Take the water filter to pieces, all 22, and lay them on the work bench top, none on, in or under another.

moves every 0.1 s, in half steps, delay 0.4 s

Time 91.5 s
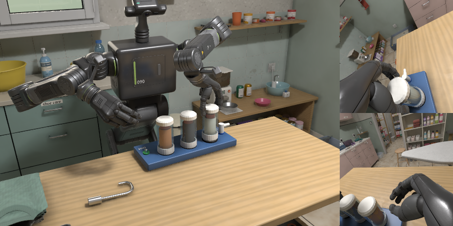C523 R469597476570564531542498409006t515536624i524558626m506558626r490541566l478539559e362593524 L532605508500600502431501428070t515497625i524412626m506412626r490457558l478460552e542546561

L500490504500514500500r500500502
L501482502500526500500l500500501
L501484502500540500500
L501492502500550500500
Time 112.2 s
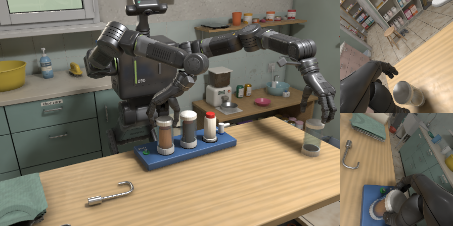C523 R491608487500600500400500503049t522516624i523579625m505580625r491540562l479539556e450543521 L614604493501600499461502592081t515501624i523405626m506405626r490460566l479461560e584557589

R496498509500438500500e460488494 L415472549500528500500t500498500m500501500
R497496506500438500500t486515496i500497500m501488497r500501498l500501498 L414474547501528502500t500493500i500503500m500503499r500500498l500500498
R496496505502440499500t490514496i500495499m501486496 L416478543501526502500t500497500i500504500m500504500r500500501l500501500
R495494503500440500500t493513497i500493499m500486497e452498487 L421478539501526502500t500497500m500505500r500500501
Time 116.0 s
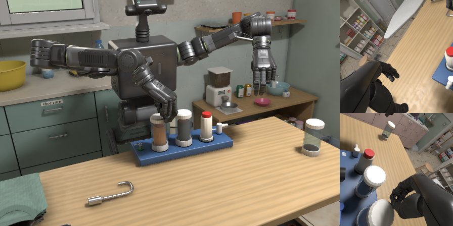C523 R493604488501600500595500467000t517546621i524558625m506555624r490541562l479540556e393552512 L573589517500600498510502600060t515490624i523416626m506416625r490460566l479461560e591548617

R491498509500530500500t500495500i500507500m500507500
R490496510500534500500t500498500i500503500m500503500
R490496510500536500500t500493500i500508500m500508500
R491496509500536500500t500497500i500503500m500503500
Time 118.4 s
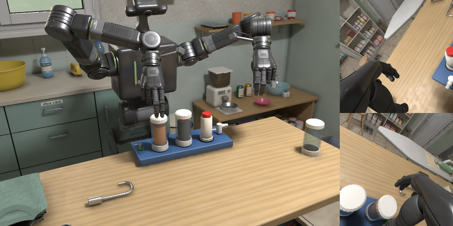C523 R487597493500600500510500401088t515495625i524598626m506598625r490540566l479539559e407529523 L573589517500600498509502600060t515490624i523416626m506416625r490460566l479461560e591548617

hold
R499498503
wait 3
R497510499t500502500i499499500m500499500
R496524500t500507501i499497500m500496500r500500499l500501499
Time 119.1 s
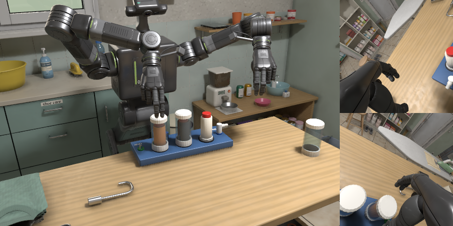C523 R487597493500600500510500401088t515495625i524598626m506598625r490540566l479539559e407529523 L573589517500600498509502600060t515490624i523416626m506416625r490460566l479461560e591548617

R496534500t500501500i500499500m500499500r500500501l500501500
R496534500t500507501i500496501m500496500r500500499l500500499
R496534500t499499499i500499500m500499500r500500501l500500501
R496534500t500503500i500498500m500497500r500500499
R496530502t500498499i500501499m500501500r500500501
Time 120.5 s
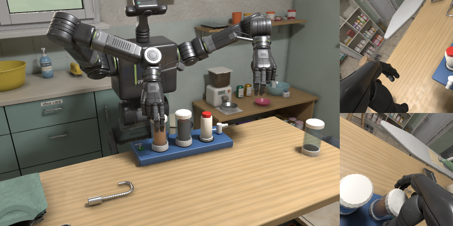C523 R487611493500600500510500401080t515499625i524594625m506594625r490540566l478539560e409534519 L573589517500600498509502600060t515490624i523416626m506416625r490460566l479461560e591548617

Ri500496500m500495500
Rt500503500m500495500
Rt500503500i500496500m500495500
Ri500496500m500495500
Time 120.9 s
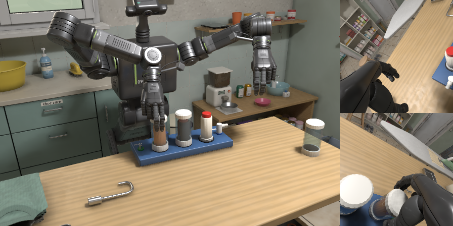C523 R487611493500600500510500401071t515502625i523588626m506589625r490540567l478539560e409534519 L573589517500600498509502600060t515490624i523416626m506416625r490460566l479461560e591548617

Rt500503500i500496500m500495500
Rt500503500i500496500m500495500
Rt500503500i500495500m500495500
Rt500503500i500495500m500499500
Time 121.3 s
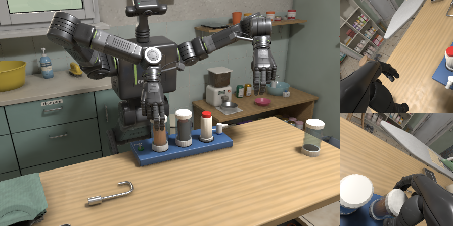C523 R487611493500600500510500401063t515506625i523584626m506583625r490540567l478539560e409534519 L573589517500600498509502600060t515490624i523416626m506416625r490460566l479461560e591548617

Rt500504500i500495500
Rt500505499i500497499m500496499r500500499
Rt501519498i499491498m500489497r500500497l501500498
Rt502531494i499485497m500484495
Rt502534493i498483497m500483495r500500497l501500497
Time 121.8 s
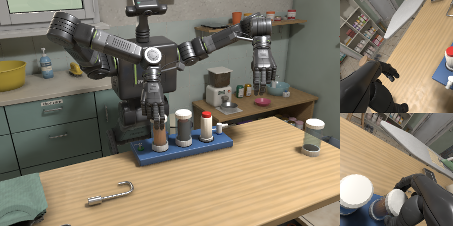C523 R487611493500600500510500401053t515509625i524577626m506578626r490540567l478539560e409534519 L573589517500600498509502600060t515490624i523416626m506416625r490460566l479461560e591548617

Rt502535492i498481496m499481494r500500497
Rt502535492r500500497l500500498
Rr500500497l500500498
Rr500500497l500500498
hold
Rr500501497l500501498
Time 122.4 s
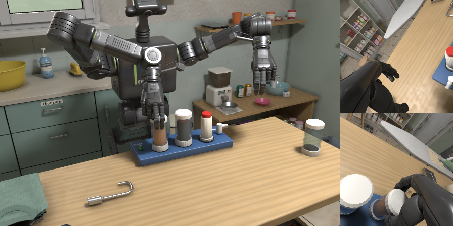C523 R487611493500600500510500401050t515512624i524576625m506576625r490540563l479540557e409534519 L573589517500600498509502600060t515490624i523416626m506416625r490460566l479461560e591548617

R498496501
R501494497500498500500
R504492495r500501498l500501498
R507490492499496498500
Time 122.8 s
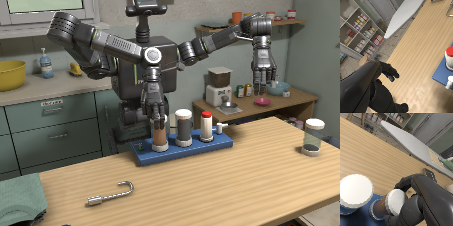C523 R487611493500600500510500401049t515512624i523576625m506576625r490540559l479540554e409534519 L573589517500600498509502600060t515490624i523416626m506416625r490460566l479461560e591548617

R509488488499496498500
R511488487499494498500m501483495r499502499
R513488486499494498500e505496502
R513490491497494499500
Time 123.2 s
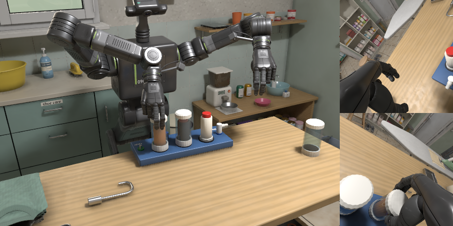C523 R487611492500600500511500401049t515511625i523575625m505575625r490541557l478541552e409534519 L573589517500600498509502600060t515490624i523416626m506416625r490460566l479461560e591548617

R513490491497494499500
R513490491499494498500
R512488489499494498500
R509488488499494498500
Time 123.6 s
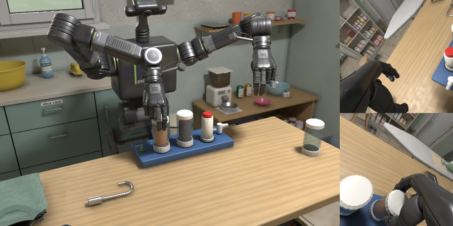C523 R489610490500600501515501401049t515510625i523575625m506575625r490543556l478541551e410535518 L573589517500600498509502600060t515490624i523416626m506416625r490460566l479461560e591548617

R509490488499494498500
R509490488499494498500
R507492492499494498500
R504494495
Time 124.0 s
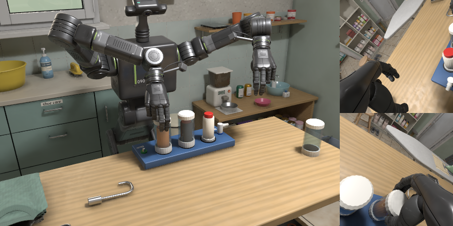C523 R490610488500600500518500402049t514510625i523575625m506575625r490543556l478541551e411535518 L573589517500600498509502600060t515490624i523416626m506416625r490460566l479461560e591548617

R504496498
R502496499t504537491
hold
hold
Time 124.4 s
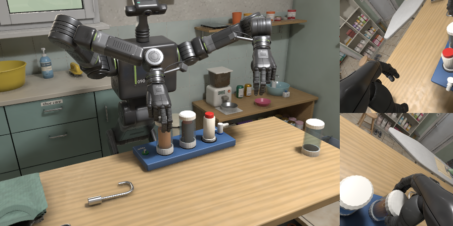C523 R492610487500600500522500402049t514510625i523574625m506575625r490543556l478541551e411536517 L573589517500600498509502600060t515490624i523416626m506416625r490460566l479461560e591548617

R500496500499490498500
R498496501499480498500
R498496501500474500500
R499496503500474500500
R502496504499474498500
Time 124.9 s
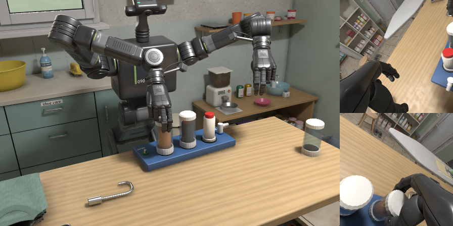C523 R492610487500600500522500403049t515510624i523574625m506574625r490543556l478541551e411536517 L573589517500600498509502600060t515490624i523416626m506416625r490460566l479461560e591548617

R502496504499474498500t496537492m500485495
R502496504499472498500
R504496503500470500500t491537491
R504496503500470500500t490537491
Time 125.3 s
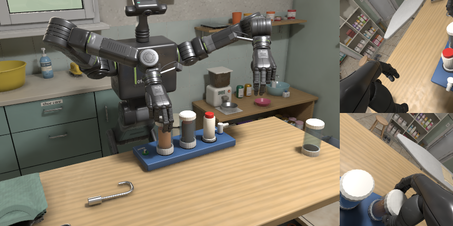C523 R491610487500600500537500407049t521510624i523575625m506574625r490543556l478541551e407538517 L573589517500600498509502600060t515490624i523416626m506416625r490460566l479461560e591548617

R502496504499474498500t489537491
R501496502499482498500
hold
hold
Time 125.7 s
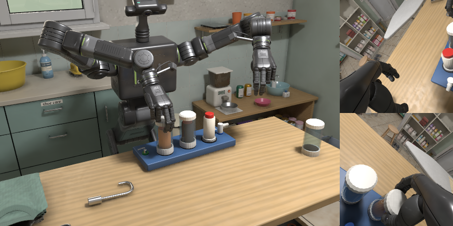C523 R491610487500600500553500415049t522510624i522575625m505573625r490543556l478541551e402540516 L573589517500600498509502600060t515490624i523416626m506416625r490460566l479461560e591548617

Rt499536492i499484497
hold
R496496497500492500500
R497496499500478500500
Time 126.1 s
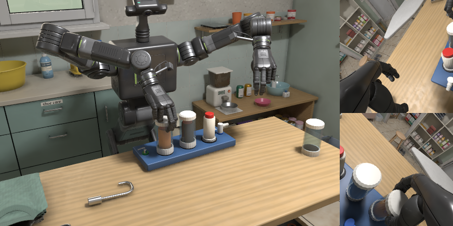C523 R492610487500600500561500421049t514511624i523575625m506575625r490543556l478541551e400542515 L573589517500600498509502600060t515490624i523416626m506416625r490460566l479461560e591548617

R496496500500466500500e478512498
R496498500500462500500
R496498500500462500500t501537491m500483494
R496498500500464500500
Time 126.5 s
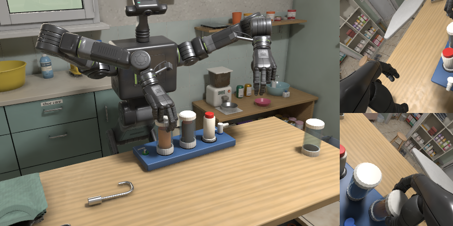C523 R492610487500600500564500423049t514510624i524574625m506575625r490543556l478541551e399542515 L573589517500600498509502600060t515490624i523416626m506416625r490460566l479461560e591548617

R497496499502462499500
R496498500502462499500
R496498500500470500500t503537491
hold
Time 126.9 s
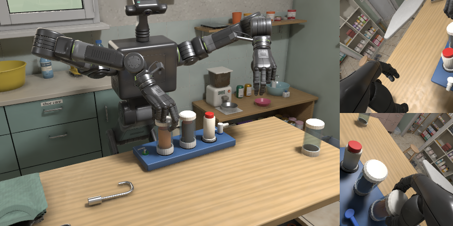C523 R492610488500600500581500442049t513511624i525574625m506575625r490543556l478541551e395545515 L573589517500600498509502600060t515490624i523416626m506416625r490460566l479461560e591548617

R497498499500496500500
hold
hold
hold
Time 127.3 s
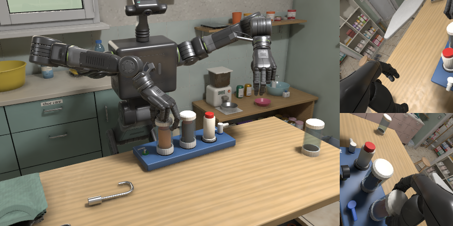C523 R492610488501600500592499461049t513511624i525575626m507575625r490543556l478541551e393550513 L573589517500600498509502600060t515490624i523416626m506416625r490460566l479461560e591548617

Rt502528495i498487497m500486496
Rt501510499i499496499m500495499
Rt500499500i500501500m500501500
Ri500501500m500501500
Rt499499500i500502500m500502500
Rt500499500i500502500m500502500
Rt500496500i500507500m500506500r500499501l500499501
Rt500493500i499511500m500510500r500499502l500499504
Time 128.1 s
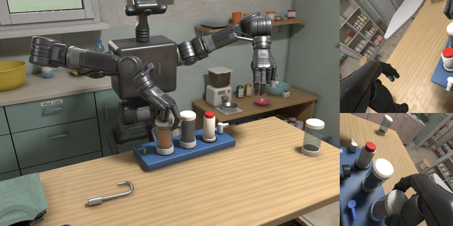C523 R492610488501600500592499462053t514509624i525576625m507577626r490543556l478541551e392551513 L573589517500600498509502600060t515490624i523416626m506416625r490460566l479461560e591548617

Rt500490500i499515500m500515500r500498506l500499503
Rt501494500r500499504l501499506
Rr500497504l501499504
Rr500498503l501499504
R498494501500502500500r500499503
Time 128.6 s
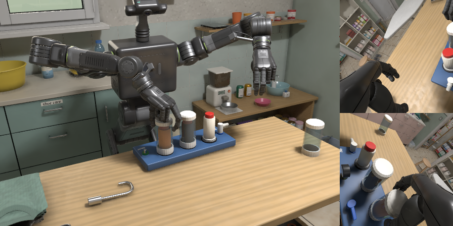C523 R492610488501600500592499462067t514503624i525585626m507585626r490542557l478540553e392551513 L573589517500600498509502600060t515490624i523416626m506416625r490460566l479461560e591548617

R496484502500512500500m499500500
R495472503500526500500t500501500r500500502l500500501
R496476502500540500500r500501502e512458518
R499488503500550500500
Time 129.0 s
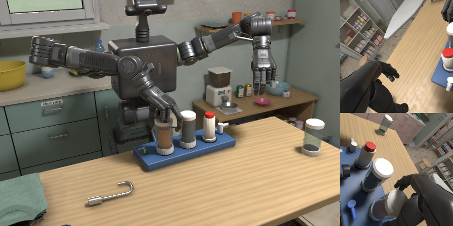C523 R492610488501600500592499462080t515499624i524594626m507594626r490539563l479539558e392551513 L573589517500600498509502600060t515490624i523416626m506416625r490460566l479461560e591548617

R499496503501568502500e534468509
R499496503498586501500
R498498501498596501500
R498496501498600501500
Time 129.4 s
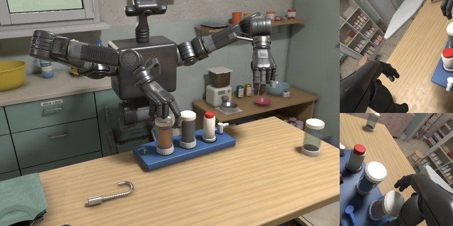C523 R491607488501600500583500444079t515499624i524594626m506594626r490540565l478539560e393546515 L573590517500600498509502600060t515490624i523416626m506416625r490460566l479461560e591548617

R498498501500602500500
R498498501500604500500
R499500503500604500500
R497500504501604502500
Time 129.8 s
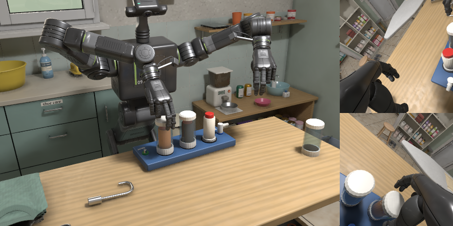C523 R491606487500600500537500407079t515499624i524594626m506594626r490540566l478539560e403538517 L573589517500600498509502600060t515490624i523416626m506416625r490460566l479461560e591548617

R497500504501602502500e589522497
R497500504501604502500
R499500503500602500500
R498500501500600500500
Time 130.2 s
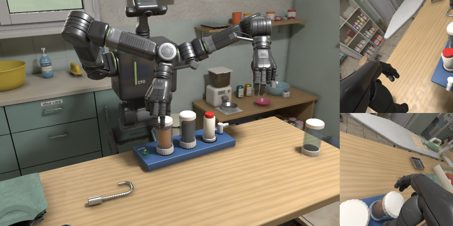C523 R491606487501600499467500406079t515499624i524594626m506594626r490540566l478539560e421534519 L573589517500600498509502600060t515490624i523416626m506416625r490460566l479461560e591548617

R499498503500584500500
R499500503500564500500
R498512501500546500500
R497522499500538500500
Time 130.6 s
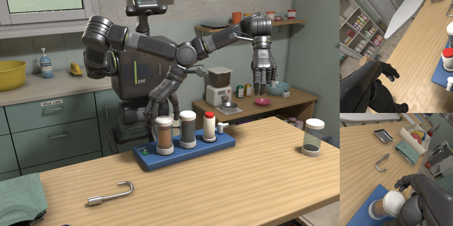C523 R491606487500600499413500450079t515500624i524594626m506594626r490540566l478539560e438538519 L573589517500600498509502600060t515490624i523416626m506416625r490460566l479461560e591548617

R496520502500524500500
hold
hold
Rt500503500i500498500m500498500
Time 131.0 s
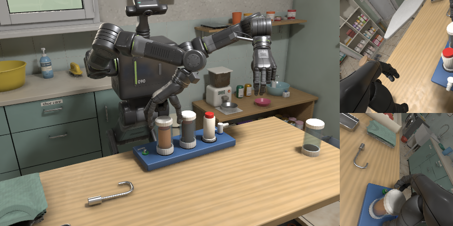C523 R491608487500600499400499492079t515500624i524594626m506594626r490540566l478539560e446544519 L573589517500600498509502600060t515490624i523416626m506416625r490460566l479461560e591548617

Rt500506500i500496500m500496500
R497498499i500496500m500496500
Rt500506500i500496500m500495500
Rt500505500i500496500m500495500
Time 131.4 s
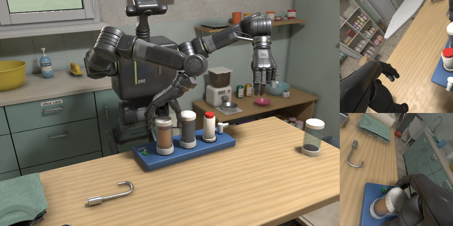C523 R491610487499600499400499499079t515500624i524594626m506594626r490540566l478539560e447547518 L573589517500600498509502600060t515490624i523416626m506416625r490460566l479461560e591548617

Rt500505500i500495500m500495500
Rt500505500i500495500m500495500
Rt500505500i500495500m500495500
Rt500505500i500495500m500495500
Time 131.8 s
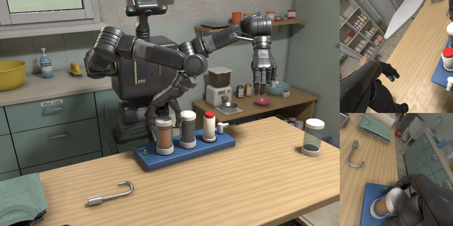C523 R491610487500600499400499499068t515506624i524589626m506589626r490540566l478539560e447547518 L573589517500600498509502600060t515490624i523416626m506416625r490460566l479461560e591548617

Rt500504500i500495500m500495500
Rt500504500i499500500m500500499
Ri500498500m500497499
Rt501516498i499492499m500491498r500500498l501500498
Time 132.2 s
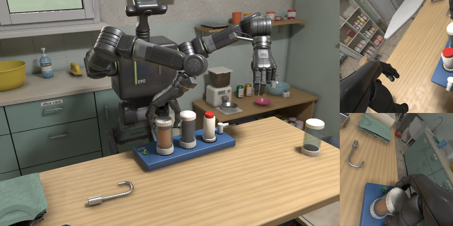C523 R491610487499600499400499499056t515512624i524583626m506583626r490540566l478539560e447547518 L573589517500600498509502600060t515490624i523416626m506416625r490460566l479461560e591548617

Rt502528494i499484498m500484497r500500497
Rt502533491i498482497m500482495l501500497
Rt502533491i498481497m500481495r500500497l501500497
Rt502533491m500481495r500500497
Rl501500498
Rr500500497l500500498
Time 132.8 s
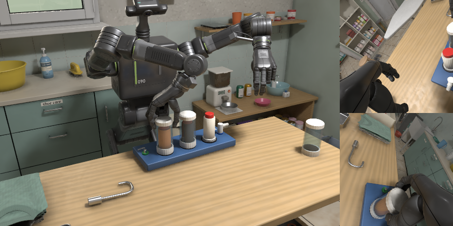C523 R491610487499600499400499499050t515516624i524581625m506582625r490540564l479539558e447547518 L573589517500600498509502600060t515490624i523416626m506416625r490460566l479461560e591548617

hold
R498498501500496500500r500501497l500500498
R499498503500488500500
R499498503500476500500
R498498501500464500500r500501498l500501499
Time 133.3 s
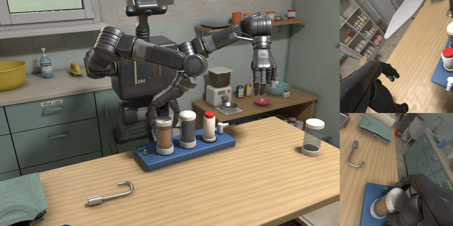C523 R491610487500600499400500499049t515517624i524581625m506581625r490540560l479539554e447547518 L573589517500600498509502600060t515490624i523416626m506416625r490460566l479461560e591548617

R498496501500456500500
R496496502500454500500
R496496502500454500500r499502499l500501499
R496496502500454500500e477480503
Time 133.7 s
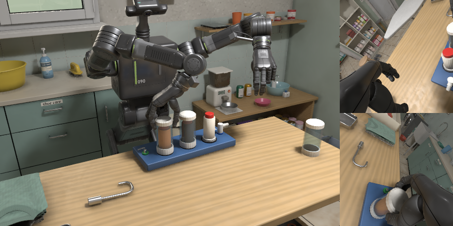C523 R491610487500600499401500488049t516517624i524581625m506581625r490541558l479539553e446546518 L573589517500600498509502600060t515490624i523416626m506416625r490460566l479461560e591548617

R496496502500454500500
R496496502500454500500
R496496502500454500500
R495498503500454500500
